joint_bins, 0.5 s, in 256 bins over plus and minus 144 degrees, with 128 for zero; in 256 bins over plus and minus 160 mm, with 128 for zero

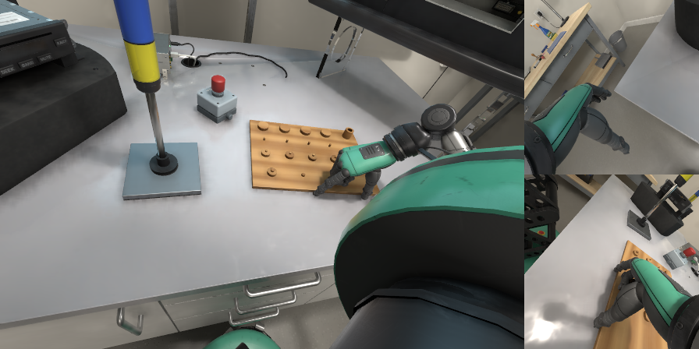R joints -36 35 67 121 100 -96 -66, 246 -454 771, -6 4 -100, 62 79 0, 72, tips 15 -12 123, 15 106 123, 6 44 75, -10 40 66, -21 40 59. L joints 33 -6 15 139 -24 -115 1, 449 330 847, -1 0 -100, -82 -57 1, 96, tips 15 12 123, 21 -106 124, 4 -106 125, -13 -107 122, -28 -104 102. Torso joints 135. Base. Head -42 38. Camera 181 -58 1164, 40 -53 -75, -64 -74 18

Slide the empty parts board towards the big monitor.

132 135 126 118 127 129 119 184 128 128 128 128 124 129 128 128 128 128 128 128 128 128 128 128 128 128 128 128 128 128 255 128 128 128 128 128 128 128 128 128 128 128 128 128 128 128 128 128 128 128 128 128
